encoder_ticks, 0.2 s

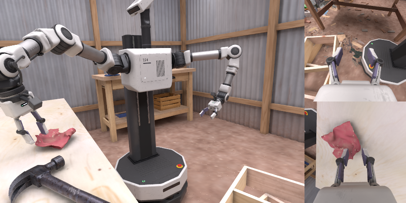R joints 125 51 50 158 81 -67, 493 -663 831, -14 22 -96, 51 -82 -27, 37. L joints 105 51 119 58 -44 -11, 339 252 668, 15 -89 -43, -99 -17 0, 70. Torso joints 518. Camera 1146 -615 1035, -84 49 -22, 51 86 -6
3468,2626,2616,3841,2968,1288,37,3243,2630,3403,2711,1551,1921,70,518

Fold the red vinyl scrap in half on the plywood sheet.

3454,2627,2621,3846,2949,1284,37,3242,2629,3402,2711,1550,1921,70,518
